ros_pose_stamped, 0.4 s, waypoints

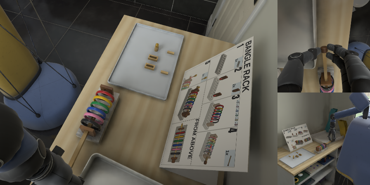R 711 -468 76, 1 1 -100, -100 7 0, 14, tips 0 -19 176, 15 19 178, -15 17 178. Base. Camera 900 -469 678, -13 48 -86, 93 36 6
pose: {position: {x: 0.7115, y: -0.4677, z: 0.0758}, orientation: {x: -0.680, y: 0.733, z: 0.000, w: 0.004}}
gripper: {position: 0.0144}
thumb: {thumb_x: 0.0000, thumb_y: -0.0188, thumb_z: 0.1760}
index: {index_x: 0.0152, index_y: 0.0187, index_z: 0.1779}
middle: {middle_x: -0.0152, middle_y: 0.0175, middle_z: 0.1779}
base: {forward: 0.0000, left: 0.0000, turn_left: 0.000}

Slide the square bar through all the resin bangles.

pose: {position: {x: 0.7091, y: -0.4218, z: 0.0755}, orientation: {x: -0.680, y: 0.733, z: 0.002, w: 0.005}}
gripper: {position: 0.0002}
thumb: {thumb_x: 0.0000, thumb_y: -0.0010, thumb_z: 0.1687}
index: {index_x: 0.0152, index_y: 0.0022, index_z: 0.1714}
middle: {middle_x: -0.0152, middle_y: 0.0035, middle_z: 0.1719}
